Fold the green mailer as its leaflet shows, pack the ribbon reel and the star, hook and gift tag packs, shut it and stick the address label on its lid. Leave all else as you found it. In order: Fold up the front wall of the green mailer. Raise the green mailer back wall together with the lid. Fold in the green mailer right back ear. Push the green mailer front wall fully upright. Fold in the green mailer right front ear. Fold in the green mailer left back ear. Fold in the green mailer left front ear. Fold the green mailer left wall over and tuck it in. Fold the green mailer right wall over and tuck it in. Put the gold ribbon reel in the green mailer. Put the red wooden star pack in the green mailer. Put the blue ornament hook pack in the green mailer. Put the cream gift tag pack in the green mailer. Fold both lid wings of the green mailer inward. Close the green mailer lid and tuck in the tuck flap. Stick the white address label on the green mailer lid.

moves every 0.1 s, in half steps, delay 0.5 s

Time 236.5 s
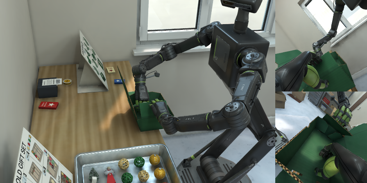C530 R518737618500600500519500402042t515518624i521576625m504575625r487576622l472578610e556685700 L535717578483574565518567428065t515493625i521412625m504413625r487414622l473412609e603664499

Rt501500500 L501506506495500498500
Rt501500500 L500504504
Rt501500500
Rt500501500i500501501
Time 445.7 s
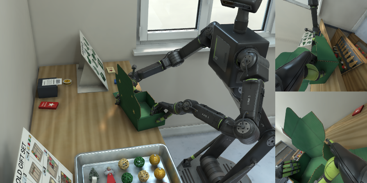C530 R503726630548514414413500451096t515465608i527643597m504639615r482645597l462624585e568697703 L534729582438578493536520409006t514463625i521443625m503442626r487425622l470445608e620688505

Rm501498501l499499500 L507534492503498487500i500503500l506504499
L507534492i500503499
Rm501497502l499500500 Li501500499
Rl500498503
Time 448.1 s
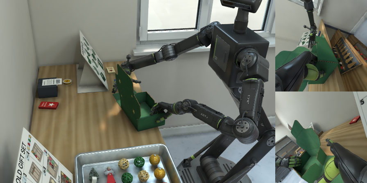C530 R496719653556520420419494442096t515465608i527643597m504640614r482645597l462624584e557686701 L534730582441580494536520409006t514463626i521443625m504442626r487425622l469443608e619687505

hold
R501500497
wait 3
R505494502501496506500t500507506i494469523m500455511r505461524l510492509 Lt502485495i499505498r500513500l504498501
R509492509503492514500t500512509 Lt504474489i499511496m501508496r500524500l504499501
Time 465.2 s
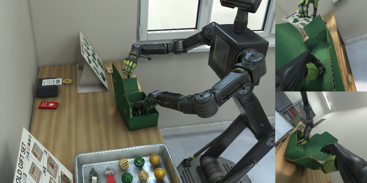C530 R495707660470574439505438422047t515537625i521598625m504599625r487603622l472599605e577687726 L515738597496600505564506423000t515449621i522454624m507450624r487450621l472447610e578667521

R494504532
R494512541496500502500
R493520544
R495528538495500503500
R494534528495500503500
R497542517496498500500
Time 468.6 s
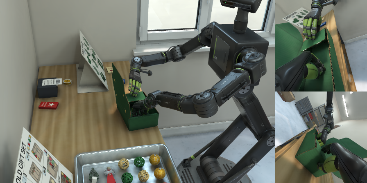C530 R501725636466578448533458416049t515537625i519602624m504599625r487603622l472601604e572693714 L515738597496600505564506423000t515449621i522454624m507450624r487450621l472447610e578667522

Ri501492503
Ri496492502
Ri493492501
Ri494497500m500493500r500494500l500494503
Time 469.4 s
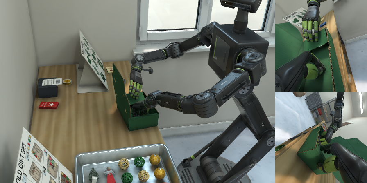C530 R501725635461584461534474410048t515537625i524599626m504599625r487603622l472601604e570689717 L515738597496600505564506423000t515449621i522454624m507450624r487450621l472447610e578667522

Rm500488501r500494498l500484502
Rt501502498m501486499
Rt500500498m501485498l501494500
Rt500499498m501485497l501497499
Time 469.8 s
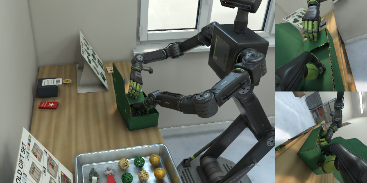C530 R501725636461584461535474410041t515537625i519596626m504588625r487592623l471594607e570689717 L515738597496600505564506423000t515449621i522454624m507450624r487450621l472447610e578667522

Rt501503497i500492500m501484496l501497499
Rt502508497i500490500m501483495l501496499
Rt502512497i500489499m501482494l502495499
hold
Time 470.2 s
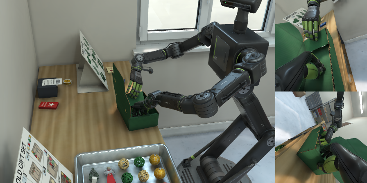C530 R501725635461583461535474410030t515537624i521585628m503577628r487578622l468570613e570689717 L515738597496600505564507423000t515449621i522454624m507450624r487450621l472447610e578667522

Rt499498503i500493499m501486497l502496498
Rt499498503i500491498m501486496l501497498
Rt499498503i500489498
Rt500504501i500498499m501489495
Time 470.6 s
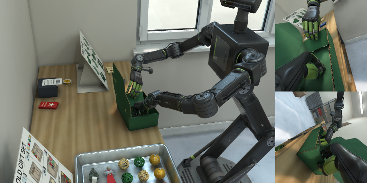C530 R501725635461583461535474410022t515537622i521577628m503571628r487578622l470566612e570689717 L515738597496600505564507423000t515449621i522454624m507450624r487450621l472447610e578667522

Rt501510498i500488498m501484494
Rt502515496i500482495m500484494
Rt501512496m500484493
Rt501508496i499488495m500485493
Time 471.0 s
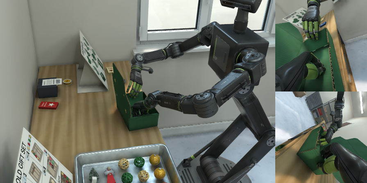C530 R501725635461583461535474410018t515536625i521570627m504566628r487578622l472560610e569689717 L515738597496600505564506423000t515449621i522454624m507450624r487450621l472447610e578667522

Rt501505497
Rt502505497i499490496
Rt503511496
hold
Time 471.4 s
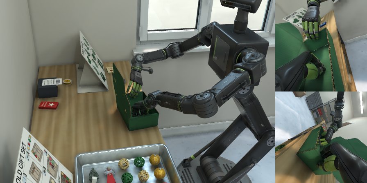C530 R501725635461584461535474410014t514536626i522566627m504564627r487578622l472560609e569689717 L515738597496600505563507423000t515449621i522454624m507450624r487450621l472447610e578667522

hold
Rt504516496i498483493m502486492
Rt505518495m502484491
hold
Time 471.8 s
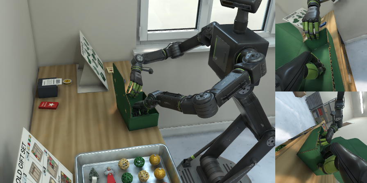C530 R501726635461584461535474410010t514535624i523561625m503560626r487578622l472560609e569689717 L515738597496600505563507423000t515449621i522454624m507450624r487450621l472447610e578667522

hold
hold
hold
hold
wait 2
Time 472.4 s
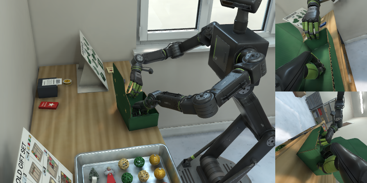C530 R501726635461584461535474410010t515536625i523560625m503560626r487578622l472560609e569689717 L515738597496600505563507423000t515449621i522454624m507450624r487450621l472447610e578667522

R498496505496500500500
R498494505492500497500
R498494505489502496500
R498494505489502496500
R498494505489502496500
R498494505489500496500
R498492505487500497500
R500492504487502497500
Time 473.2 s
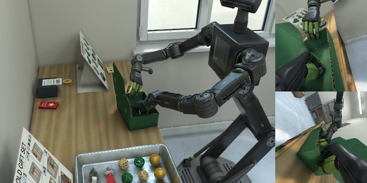C530 R501726635462583459535472411010t515535625i523560625m503560626r487578622l472560609e570690716 L515738597496600505563507423000t515449621i522454624m507450624r487450621l472447610e578667522

hold
R499490503
hold
hold
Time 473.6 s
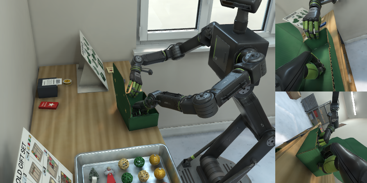C530 R501726635464581454534466412009t514535625i523560625m503560626r487578622l472560609e571692715 L515738597496600505563507423000t515449621i522454624m507450624r487450621l472447610e578667522

hold
hold
hold
hold
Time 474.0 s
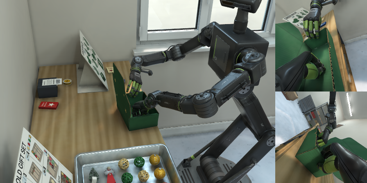C530 R501726635465579450533460414009t514535625i523559625m503560626r487578622l472560609e572693715 L515738597496600505563507423000t515449621i522454624m507450624r487450621l472447610e578667522

hold
hold
R499492503493500499500
R497490504487500497500
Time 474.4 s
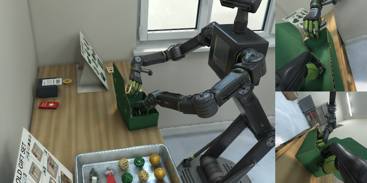C530 R501726635465579450533460414009t514535625i523559624m503560626r487578622l472560609e572693715 L515738597496600505563506423000t515449621i522454624m507450624r487450621l472447610e578667522

R497490504487500496500
R497490504487500496500
R497490504485502496500
R497490504485502496500
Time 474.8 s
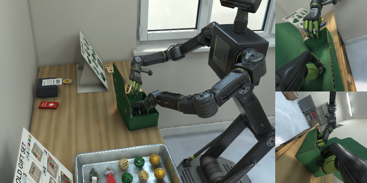C530 R501726635465579450533460414009t514535625i523558624m503560626r487578622l472560609e572693715 L515738597496600505563507423000t515449621i522454624m507450624r487450621l472447610e578667522

hold
hold
hold
hold
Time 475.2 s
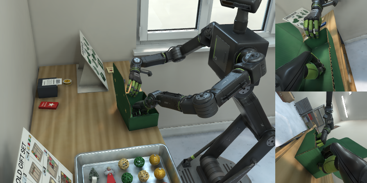C530 R501726635468577445532454417009t514535625i523558624m503560626r487578622l472560609e572694714 L515738597496600505563507423000t515449621i522454624m507450624r487450621l472447610e578667522

R499488503493500499500
R497488504488500499500
R497488504487502497500
R497488504487502497500
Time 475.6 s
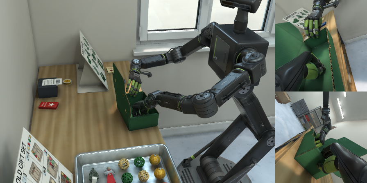C530 R501726635469574440531448420008t514536625i523557624m503560626r487578622l472560609e573695713 L515738597496600505563507423000t515449621i522454624m507450624r487450621l472447610e578667522

R497488504487502497500
R497488504487500497500
hold
R499488503t507517495
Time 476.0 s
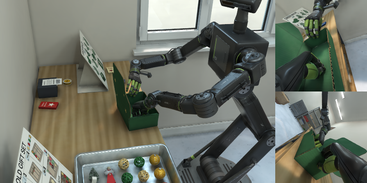C530 R501726635470572437531445422007t514536625i523556624m503560626r487578622l472560609e573696712 L515738597496600505563506423000t515449621i522454624m507450624r487450621l472447610e578667522

hold
Rt508517495
Rt509517495
hold
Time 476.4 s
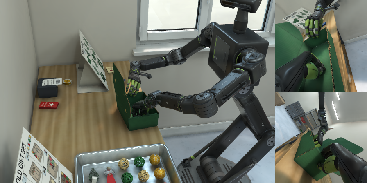C530 R501726635472569433529440425008t513536625i523556624m503560627r487578622l472560609e573697710 L515738597496600505563507423000t515449621i522454624m507450624r487450621l472447610e578667522

hold
R498488501503502501500
R498490501512502501500
R498492501516500501500
R498494501517500498500e484478513
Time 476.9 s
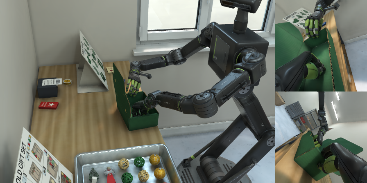C530 R501726635472569433529440425008t514535625i523556624m503560627r487578622l472560609e573697710 L515738597496600505563507423000t515449621i522454624m507450624r487450621l472447610e578667522

R496496502518502495500
R496498502519502493500
R497500504519502493500
R496502504516502492500
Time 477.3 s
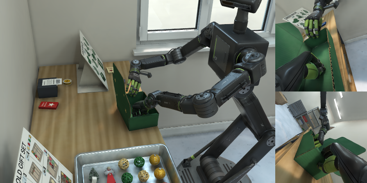C530 R501726635471574439529446421007t514536625i523556624m503560626r487578622l472560609e573696712 L515738597496600505563507423000t515449621i522454624m507450624r487450621l472447610e578667522

R496502504511502495500
Rt505517495
hold
hold
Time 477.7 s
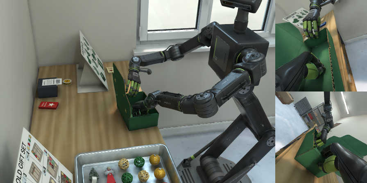C530 R501726635474582450528457414007t514536625i523556624m503559625r487578622l472560609e569692714 L515738597496600505563507423000t515449621i522454624m507450624r487450621l472447610e578667522

R496504504505502493500
R496504504512502489500
R496506504514502488500t507516495
R496508504514502488500
R496510506511502490500
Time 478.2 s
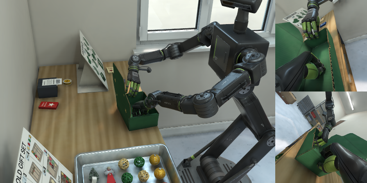C530 R501726635476586455527462412006t514537625i523556624m503559625r487578622l472560609e567690714 L515738597496600505563507423000t515449621i522454624m507450624r487450621l472447610e578667522

R497512508508502489500
R497516508506502490500t505516495
R497518508507502492500t506516495l501499501
R497522508507502492500l501498501
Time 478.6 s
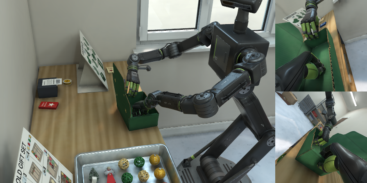C530 R501726635480590461525466409006t514537625i523556624m503559625r487578622l472560609e565688713 L515738597496600505563507423000t515449621i522454624m507450624r487450621l472447610e578667522

R497526508506502490500t507516495l501497501
R498530510508502489500
R498532510509502487500t507516495
hold
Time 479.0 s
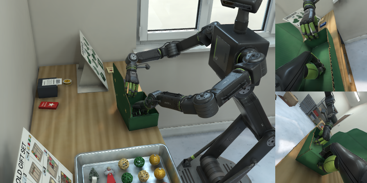C530 R501726635485593465523469408006t514537625i523556624m503559625r487578622l472560609e562686711 L515738597496600505563507423000t515449621i522454624m507450624r487450621l472447610e578667522

hold
hold
R497528508506502490500 L503514496
R497522508504502491500 L503512496
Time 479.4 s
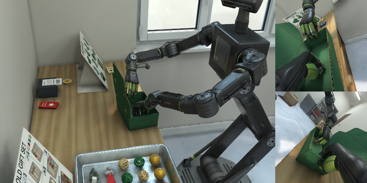C530 R501726635485593466523470407006t514537625i523556624m503559625r487578622l473560610e562686711 L515738597496600505564507423000t515449621i522454624m507450624r487450621l472447610e578667522

R496518506505502493500 L501508497
R497514504504502494500 L502506499
R497510504504502494500 L502504499
R497506504503502496500t505516495l499500499 L502502499e496492502
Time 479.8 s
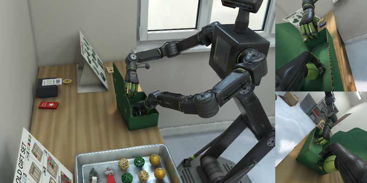C530 R501726635486593467523471407006t514537625i523556624m503559625r487578622l473560610e562686711 L515738597496600505564507423000t515449621i522454624m507450624r487450621l472447610e578667522

Rl498502499
R499504503l497504499
Rt506516495l498503499 L504502498
Rt507516495l500500499
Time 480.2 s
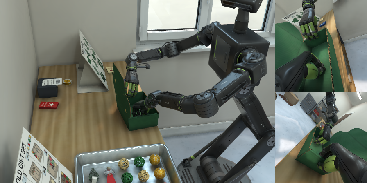C530 R501726635484593467523471407006t514537625i523556624m503559625r487578622l473559610e562686711 L515738597496600504564506423000t515449621i522454624m507450624r487450621l472447610e578667522

Rt506512496i499491496m501489495l501499500
Rt502504499i500497499m500496499
Rt500499500i500501500m500501500r500501500l500502501
Rt500497500i500503500m500503500r500504500l499504500
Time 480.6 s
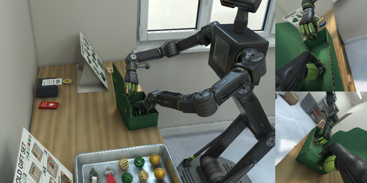C530 R500726635485593468523472407006t514537625i523556623m503558625r487578622l471562609e562685711 L515738597497600504564505423000t515449621i522454624m507450624r487450621l472447610e578666522

Rt500495500i500505500m500505500r500506500l499506500
Rt501481499i501519501m500515499r500516500l500514500
Rt501481499i501527501m501515499r500515500l500516500
Rt501486499i498517501m501513500r500508500l501514500
Rt501495500i497503501m501505501r500498500l501505500
Ri498495500m500501501r500492500l501500500
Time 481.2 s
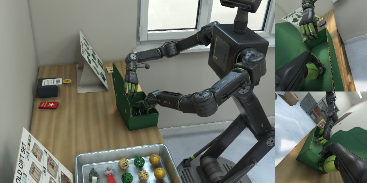C530 R500726635485594468522472407011t513534625i523559624m503562625r487580622l471564609e562685711 L515738597497600504564505423000t515449621i522454624m507450624r487450621l472447610e578666522

R504494498i499496500r500491500l501498500
R504478498504502498500r500490500
R504460500508506494500r500491500
R504444500511514490500r500493500
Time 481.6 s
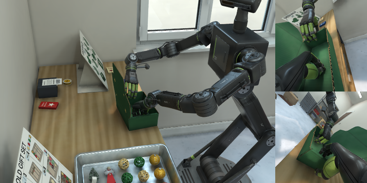C530 R500727636486594468522472407047t514517624i524582625m504576624r487595622l471580609e562685711 L515738597497600504564505423000t515449621i522454624m507450624r487450621l472447610e578665522

R505440502512522489500
R504442504512528492500e493466526
R502450508509532491500
R498456514504532491500
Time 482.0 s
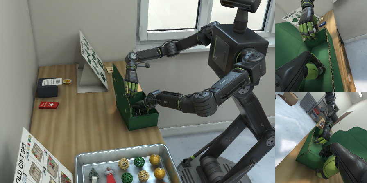C530 R500724636486594470520473406046t515516625i521577625m504577625r487583622l473580609e562685712 L515738597497600504564505423000t515449621i522454624m507450624r487450621l472447610e578665522

R495458516501532493500
R493460521499534494500
R493460526497534495500
R491464531497534495500
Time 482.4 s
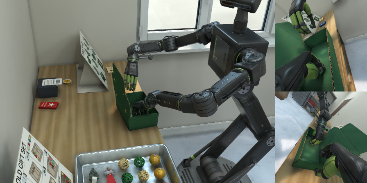C530 R501712637489597481502481402046t515516625i521577625m504577625r487578622l473580609e560678716 L515738597497600504564505423000t515449621i522454624m507450624r487450621l472447610e578666522

R488466535499534494500
R487466536499532494500
R487468536497532495500
R490468534498534496500
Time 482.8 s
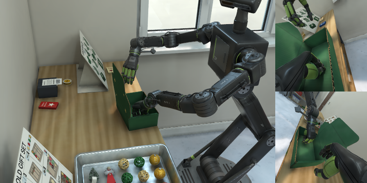C530 R499704641490598484476482405046t515516625i521577625m504577625r487578622l473580609e562674722 L515738597497600504564505423000t515449621i522454624m507450624r487450621l472447610e578666522

R491468531499534498500
R488470529499534498500
R484474526499534498500
R483474524500534500500
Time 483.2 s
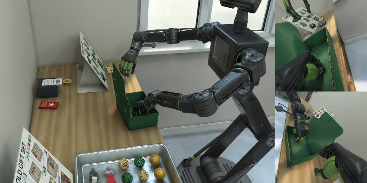C530 R496696649491598485452482414046t515516625i521577625m504577625r487578622l473580609e564669727 L515738597497600504564505423000t515449621i522454624m507450624r487450621l472447610e578666522

R480476523503534501500
R479478524503534501500
R479478524500534500500e492488497
R482480518500526500500
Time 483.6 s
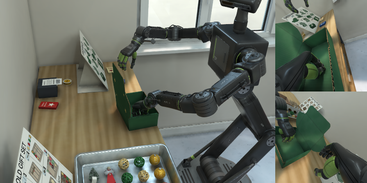C530 R493690656489598486431482430046t515516625i521577625m504577625r487578622l473580609e567666731 L515738597497600504564505423000t515449621i522454624m507450624r487450621l472447610e578666522

R488486513500518500500
R496492504500510500500
R501496502
R502498499
